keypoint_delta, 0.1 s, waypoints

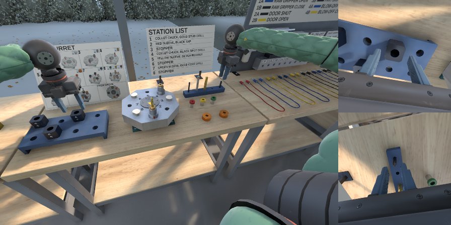R 305 358 729, 0 100 0, 30 0 -95, 26. L -389 355 439, 0 100 0, 96 0 26, 58. Base. Camera 457, 0 66 76, 100 0 0

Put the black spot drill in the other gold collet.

R499503500480501485522501513 L500500500 B500500500
